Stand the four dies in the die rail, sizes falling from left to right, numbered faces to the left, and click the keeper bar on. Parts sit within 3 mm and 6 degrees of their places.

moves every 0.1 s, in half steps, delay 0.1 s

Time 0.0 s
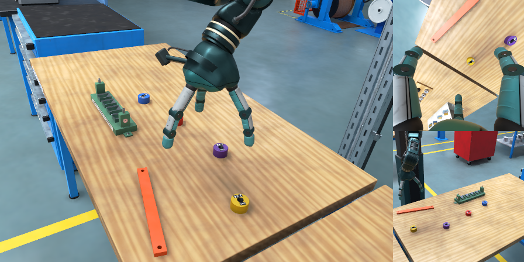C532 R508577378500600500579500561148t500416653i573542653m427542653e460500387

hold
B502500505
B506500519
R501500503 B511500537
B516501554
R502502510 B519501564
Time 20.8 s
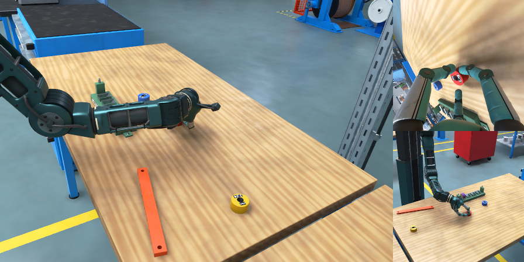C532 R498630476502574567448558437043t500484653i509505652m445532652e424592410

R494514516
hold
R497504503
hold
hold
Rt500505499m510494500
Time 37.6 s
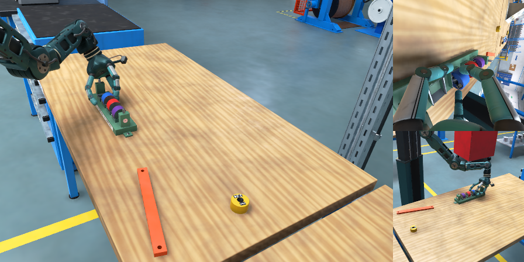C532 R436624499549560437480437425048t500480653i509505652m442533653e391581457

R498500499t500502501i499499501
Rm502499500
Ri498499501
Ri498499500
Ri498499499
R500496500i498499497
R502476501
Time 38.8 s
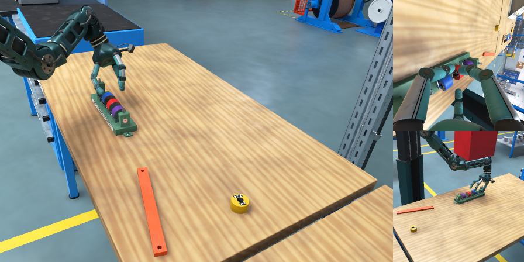C532 R447612496540570441477445419043t500483653i508505651m446531653e399581456

R629506436540530515500i500500501m499500499
R627518431541532513500t500501500
R617528428542534509500
R611532420543534505500
R604532409543534502500
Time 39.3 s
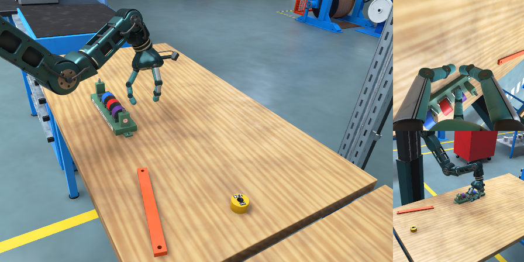C532 R477618478518591463457473414043t500484653i509505652m445532652e417585440

R600528401543536499500
R594522393542538496500
R586518390544540495500
R577514385543540492500
R571514380541540488500
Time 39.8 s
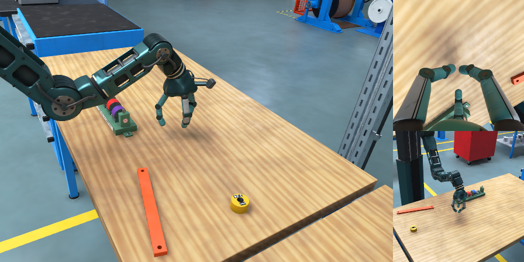C532 R501623452513599495430506429043t500484653i509505652m445532652e424590418

R565514375541540485500
R559510372541540482500
R552502369539540481500
R542496368538542479500
R532492365536542478500
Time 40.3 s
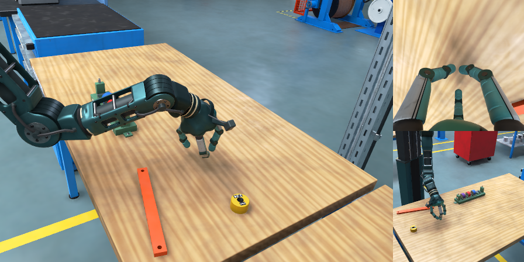C532 R516625420531592523414537466043t500484653i509505652m445532652e419596400

R521488362535542477500
R512484367531540479500
R504482379527536481500
R500484403521530484500
R498488428517522488500
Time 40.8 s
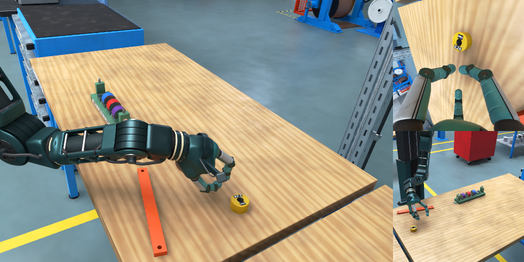C532 R519620389555577532417556507043t500484653i509505652m445532652e411599390

R499494460509512492500
hold
hold
hold
hold
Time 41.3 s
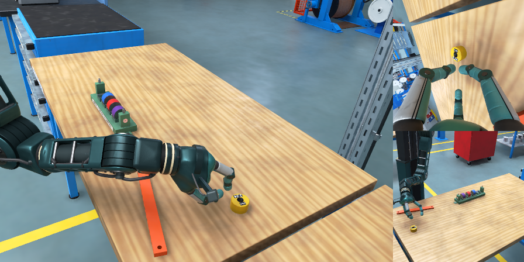C532 R520619384560574532420558514043t500484653i509505652m445532652e410599389

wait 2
R524516486499500502500
R550532474
R562538469
R557538475
R545536490
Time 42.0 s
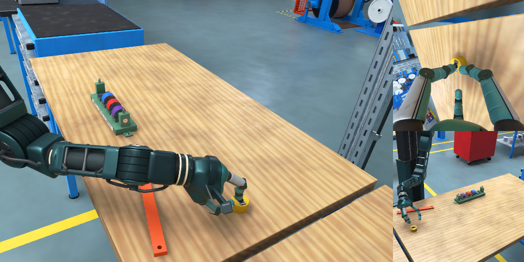C532 R529626379559574532420558514043t500484653i509505652m445532652e420594385

R530532504
R517524514
R511516515
R505510509
hold
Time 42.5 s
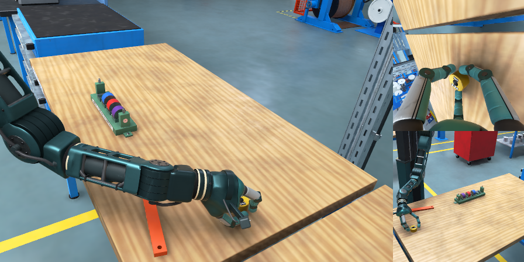C532 R535632380559574532420558514043t500484653i509505652m445532652e425591385

Ri501501500
R499500502i502501501
Ri503502501
Rt500505500m510494500
Ri502501501m515491500
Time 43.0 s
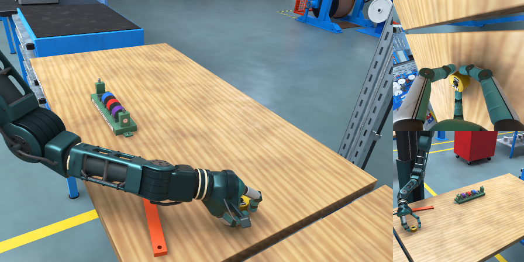C532 R535632381559574531420558514040t500485653i509505652m447530652e425591385

Rt500504500i501500501m514492500
Rm512493500
Ri499500500m513493499
Rm514492499
Rt500501499i498499499
Rt500502499i497498498
Rt500503499i496498498
Rt500503499i496497497
Ri495497497
hold
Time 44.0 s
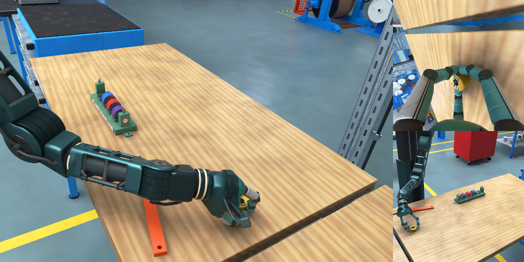C532 R535632381559574532420558514029t500490653i509505652m458525653e425591385

hold
R501478498
R503454503499498502500
R504440529493490505500
R500446565488480511500
R494464601483472514500
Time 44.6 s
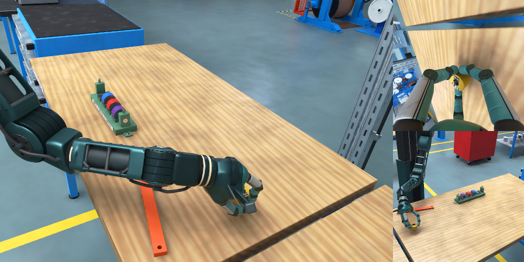C532 R535623387554578532417555505030t500490653i509505652m458524653e426590387

R489480623479466516500
R483496634476462519500
R481498632476462519500
R474500632477462518500
R466500628479462516500
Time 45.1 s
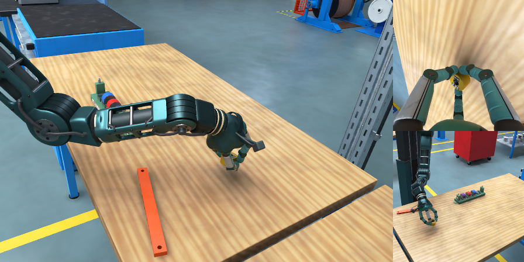C532 R530622419531591528413539468029t500490653i509505652m458524653e432587398

R458498626477462515500
R449498624474464515500
R442498623473464514500
R436500621474464512500
R430498616473464511500
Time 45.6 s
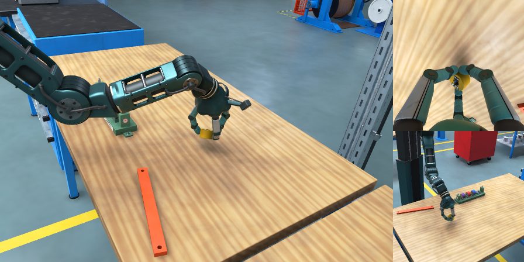C532 R517623451512598512426517435029t500490653i509505652m458524653e434584415

R422496612470464511500
R416494607468464510500
R410494605468466507500
R406496601465466505500
R403492598465468502500
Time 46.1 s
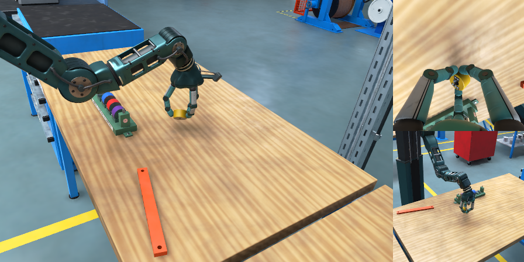C532 R495622477505599486449490414029t500490653i509505652m458524653e430580434

R401488592464468499500
R396482588464470496500
R392478580462470492500
R389472571464472491500
R384466562465474489500
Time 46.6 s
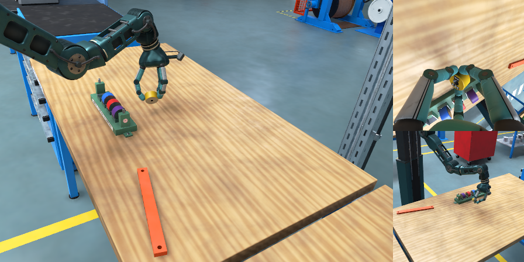C532 R468618498518589457472463411029t500490653i509505652m458524653e417575454

R380462554466476485500
R376466545466478482500
R376476537468480479500
R385498526471484479500
R401522516475488480500
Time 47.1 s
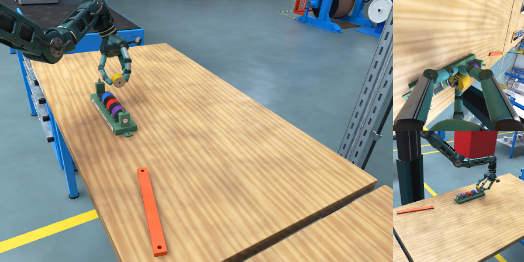C532 R438611508541569440480443421029t500490653i509505652m458524653e395572465

R438540509483494486500
R472546503
R496532499
hold
hold
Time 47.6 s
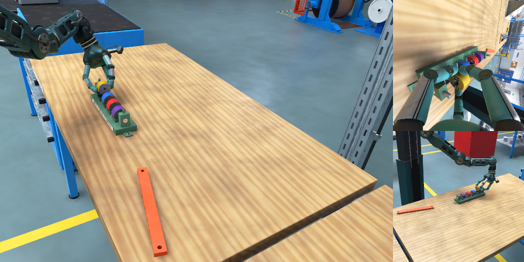C532 R430619509547561436478438425029t500490653i508505652m458524653e389571467

hold
hold
hold
hold
R500502500
R497506500
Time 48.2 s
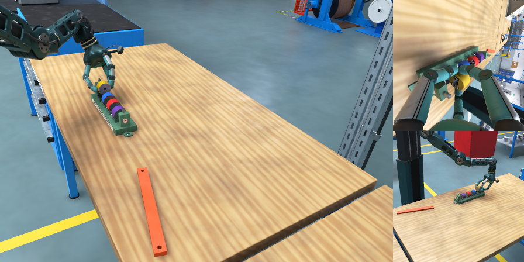C532 R430619509547562436478438424029t500490653i508505652m458524653e389571467

R494508501
R494510501
R496510502
R497510500
R498510499
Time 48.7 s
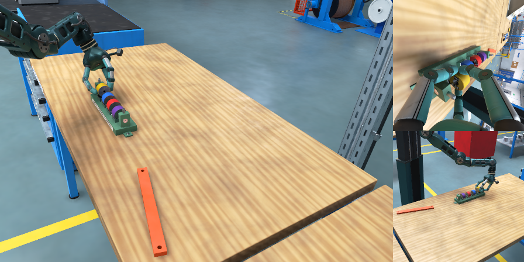C532 R429622510547561436478438424029t500490653i508505652m458524653e389571468

R498510499
R500510500
R499510502
hold
hold
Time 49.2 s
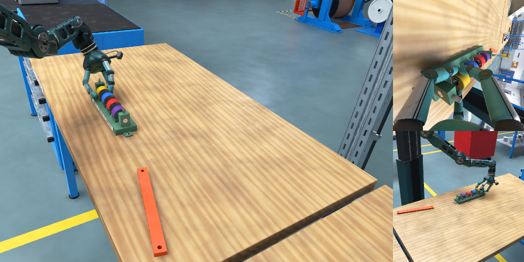C532 R429624510547561436478438424029t500490653i509505652m458524653e389570468

R498502499t500494500i499499500m498501500
Rt500491499i498499500m485509499
Rt500492498m485509499
R498502499t500495499i496498498m485509498
Rt500501501i495497497m496502500
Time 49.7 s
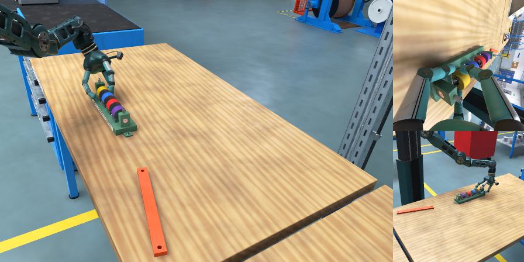C532 R429625510547562437478438424045t500481651i509505653m445532653e389570468

Ri493496496m502499501
Rt500503501i493496495m505497501
Ri493496495
Rt500501500i493496495
hold
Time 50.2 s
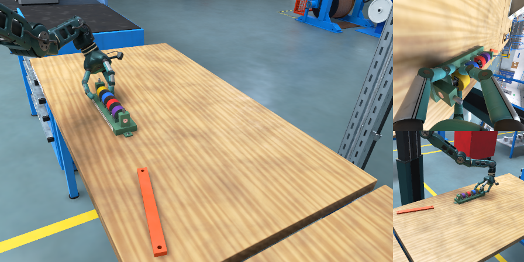C532 R430625510547561437478438424041t500484652i507504651m446531653e389570468

hold
R500486500i494497497
R502470501i494497498
R502462501i496498500
R502466501i502501503
R502478501i505503503
